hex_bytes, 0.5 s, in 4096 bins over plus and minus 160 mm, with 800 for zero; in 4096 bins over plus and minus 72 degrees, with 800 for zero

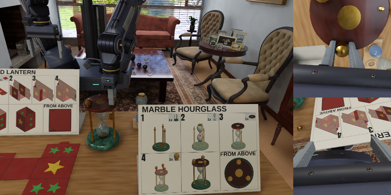R -412 267 878, 0 100 0, -100 0 2, 110. L -121 402 738, 0 100 0, 10 0 99, 24. Base. Camera 615, 2 46 89, 100 -3 0

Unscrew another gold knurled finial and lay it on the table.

8008008008008008000007F37FF80C8027FF3DFFFF800800800
